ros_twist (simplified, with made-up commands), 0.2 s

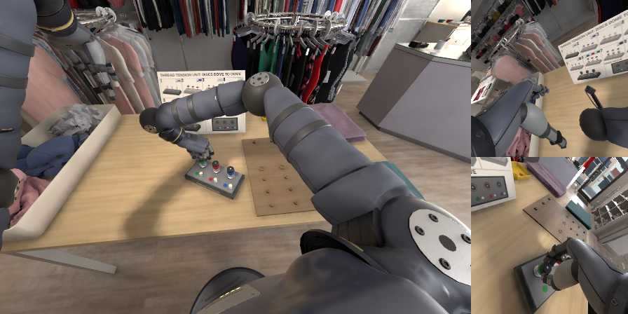R 547 -114 87, 0 0 -100, -30 -95 0, 19, tips 13 29 125, 24 63 126, 7 63 126, -10 40 64, -21 40 58. L 608 48 377, 0 0 -100, -100 0 0, 96, tips 15 12 123, 21 -106 124, 4 -106 125, -13 -107 122, -28 -104 102. Base. Camera 119 -36 544, 59 -32 -74, -47 -88 0

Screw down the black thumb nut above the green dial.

right_twist: {linear: {x: 0.000, y: 0.000, z: -0.001}, angular: {x: -0.01, y: 0.00, z: -0.19}}
right_gripper: {position: 0.016}
right_thumb: {thumb_x: 0.000, thumb_y: 0.000, thumb_z: 0.000}
right_index: {index_x: 0.000, index_y: 0.000, index_z: 0.000}
right_middle: {middle_x: 0.000, middle_y: 0.000, middle_z: 0.000}
right_ring: {ring_x: 0.000, ring_y: 0.000, ring_z: 0.000}
right_little: {little_x: 0.000, little_y: 0.000, little_z: 0.000}
left_twist: {linear: {x: 0.000, y: 0.000, z: 0.000}, angular: {x: 0.00, y: 0.00, z: 0.00}}
left_gripper: {position: 0.096}
left_thumb: {thumb_x: 0.000, thumb_y: 0.000, thumb_z: 0.000}
left_index: {index_x: 0.000, index_y: 0.000, index_z: 0.000}
left_middle: {middle_x: 0.000, middle_y: 0.000, middle_z: 0.000}
left_ring: {ring_x: 0.000, ring_y: 0.000, ring_z: 0.000}
left_little: {little_x: 0.000, little_y: 0.000, little_z: 0.000}
cmd_vel: {linear: {x: 0.000, y: 0.000}, angular: {z: 0.00}}
